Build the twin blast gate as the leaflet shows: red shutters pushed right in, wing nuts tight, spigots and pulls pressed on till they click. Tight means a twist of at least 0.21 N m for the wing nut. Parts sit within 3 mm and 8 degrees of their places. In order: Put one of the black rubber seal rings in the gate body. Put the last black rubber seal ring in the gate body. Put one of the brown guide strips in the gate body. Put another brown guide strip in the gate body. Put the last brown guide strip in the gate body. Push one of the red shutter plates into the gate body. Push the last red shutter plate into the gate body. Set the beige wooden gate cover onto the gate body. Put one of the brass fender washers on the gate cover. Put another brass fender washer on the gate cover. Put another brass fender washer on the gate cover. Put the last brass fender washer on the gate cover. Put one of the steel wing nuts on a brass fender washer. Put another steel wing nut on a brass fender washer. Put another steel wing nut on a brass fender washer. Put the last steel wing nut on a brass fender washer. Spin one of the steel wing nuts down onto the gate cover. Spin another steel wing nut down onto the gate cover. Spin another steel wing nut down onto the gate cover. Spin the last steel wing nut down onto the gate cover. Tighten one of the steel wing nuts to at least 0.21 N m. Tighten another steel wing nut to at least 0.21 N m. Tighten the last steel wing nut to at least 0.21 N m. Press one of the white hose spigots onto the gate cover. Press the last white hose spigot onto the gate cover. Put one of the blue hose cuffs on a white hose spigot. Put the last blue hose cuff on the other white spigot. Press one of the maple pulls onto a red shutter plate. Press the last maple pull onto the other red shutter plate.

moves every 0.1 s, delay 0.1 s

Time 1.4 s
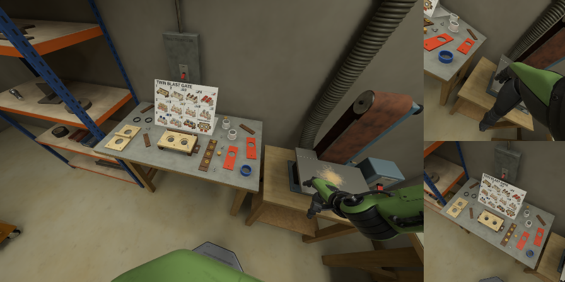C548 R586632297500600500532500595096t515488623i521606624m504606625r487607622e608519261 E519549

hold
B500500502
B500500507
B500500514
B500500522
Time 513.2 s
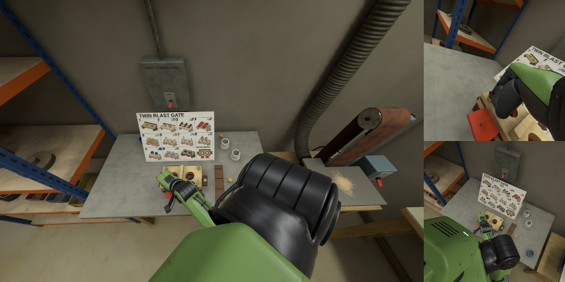C551 R439673318469594515432467565000t521544580i518545623m506543575r490540566e526635247 E451552

R489500501i500503501
R490499504i499506502
R492499505500500500500
R494500507
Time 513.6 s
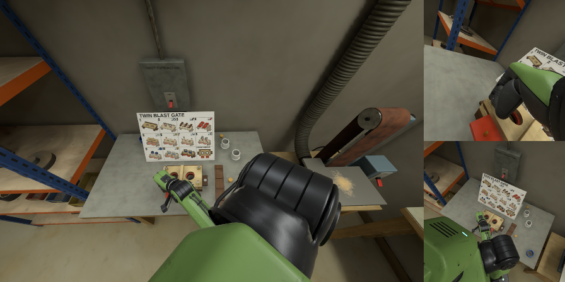C551 R435673319468594515431467565000t521544580i518544623m506543575r490540566e523636248 E451552

R496500507
R498500506
R501500506i499505501
R504500506500501500500
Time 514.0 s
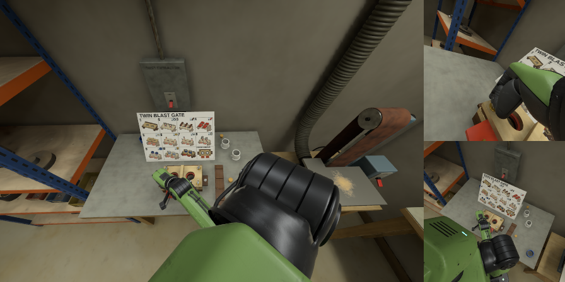C551 R434673321468594515431467565000t521544580i517547624m506543575r490540566e522636251 E451552

R506501506
R508501506500501499500i499506502
R509500504
R510500503
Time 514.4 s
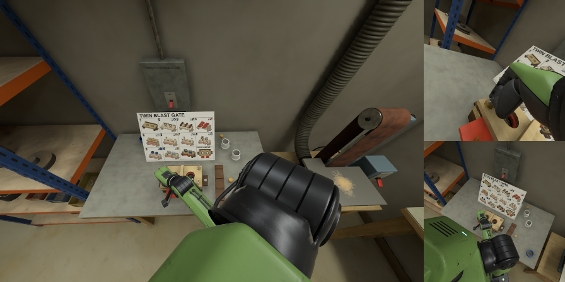C551 R436673323469594515432467566000t521544580i517548624m506543575r490540566e524637253 E451552

R511500501501501500500i500501500
R511500499i499500500
R510500498i500497499
R509500498i501495498
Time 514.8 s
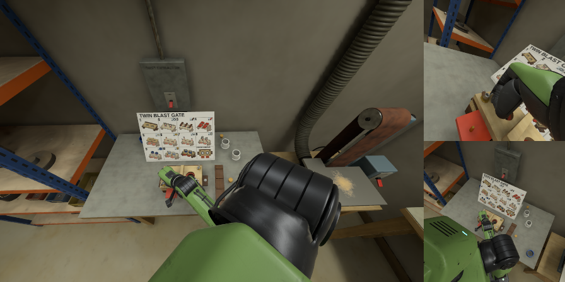C551 R441673324470594517433467566000t521544580i516555626m506543575r490540566e528637253 E451552

R507500496i501494498
R505500494i501493498
R503500493i500495499
R502500493
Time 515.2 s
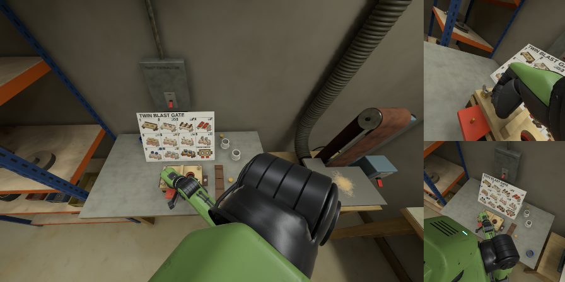C551 R443673322470594517433467566000t521544580i516552626m506543575r490540566e530636251 E451552

R500500493i501494498
R497500493
R493500494499499500500i501495498
R491500494i501495499
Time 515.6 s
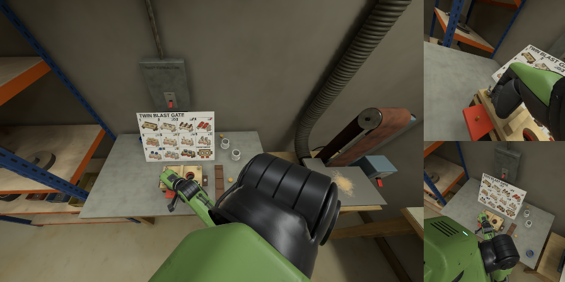C551 R443673319469594516433467566000t521544580i517549625m506543575r490540566e530636248 E451552

R490499495i500498499
R490499496500499501500i500498499
R488499498i500499500
R488500500i500499500
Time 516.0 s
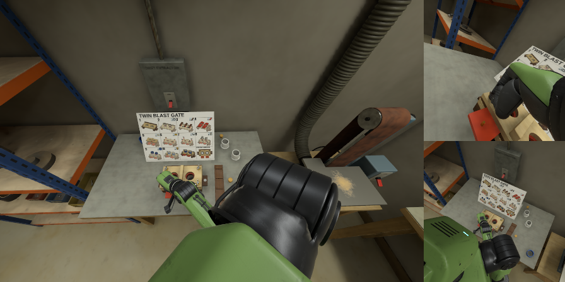C551 R439673318469594515432467565000t521544580i518544623m506543575r490540566e526635247 E451552

R489500502
R490499504500500501500i499502501
R492499505i499505502
R494500506500500500500i499506502
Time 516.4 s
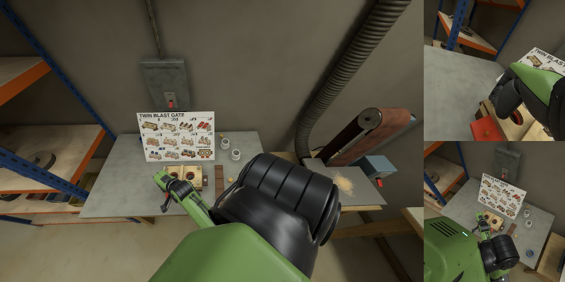C551 R435673319468594515432466565000t521543580i518542622m506543575r490540566e523636248 E451552

R497500507i499505502
R499500507i499504501
hold
R500500502i499505502
